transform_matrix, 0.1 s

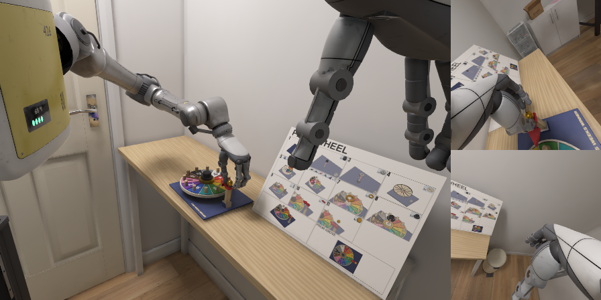R 514 -333 438, 0 0 -100, 100 0 0, 104, tips 9 -10 133, 25 112 135, 7 113 135, -11 113 131. L 519 212 106, 0 1 -100, -63 78 1, 30, tips 14 -25 135, 25 -72 136, 7 -71 135, -11 -43 71. Base. Camera 359 -525 519, 17 91 -38, 99 -16 5
right matrix: 0.000 1.000 -0.002 0.514 1.000 0.000 0.001 -0.333 0.001 -0.002 -1.000 0.438; gripper: 0.104; thumb: 0.009 -0.010 0.133; index: 0.025 0.112 0.135; middle: 0.007 0.113 0.135; ring: -0.011 0.113 0.131
left matrix: -0.778 -0.628 -0.003 0.519 -0.628 0.778 0.006 0.212 -0.002 0.006 -1.000 0.106; gripper: 0.030; thumb: 0.014 -0.025 0.135; index: 0.025 -0.072 0.136; middle: 0.007 -0.071 0.135; ring: -0.011 -0.043 0.071
base: 0.000 0.000 0.000

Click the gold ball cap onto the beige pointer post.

right matrix: 0.000 1.000 -0.003 0.515 1.000 0.000 0.001 -0.333 0.001 -0.003 -1.000 0.438
left matrix: -0.779 -0.627 0.002 0.521 -0.627 0.779 0.002 0.209 -0.003 0.001 -1.000 0.122; gripper: 0.021; thumb: 0.016 -0.033 0.134
